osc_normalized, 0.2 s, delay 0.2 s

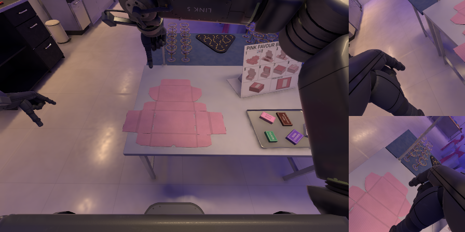R 545 73 1179, 0 0 -100, 100 0 0, 61, tips 13 -11 103, 13 89 104, 5 36 63, -9 34 55, -18 33 51. L 427 452 1035, -2 -20 -98, -99 -11 4, 60, tips 13 11 103, 13 -88 104, 5 -36 63, -8 -34 55, -18 -32 50. Base. Head 0 53. Camera 127 3 1414, 60 0 -80, 0 -100 0

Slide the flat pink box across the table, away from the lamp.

[0.000, 0.000, 0.000, 0.000, 0.000, 0.000, -0.51, 0.000, 0.000, 0.000, 0.000, 0.000, 0.000, 0.000, 0.000, 0.000, 0.000, 0.000, 0.000, 0.000, 0.000, 0.000, 0.169, -0.204, -0.265, -0.071, 0.035, -0.053, -0.50, 0.000, 0.000, 0.000, 0.000, 0.000, 0.000, 0.000, 0.000, 0.000, 0.000, 0.000, 0.000, 0.000, 0.000, 0.000, 0.000, 0.000, 0.000, 0.000, 0.000]
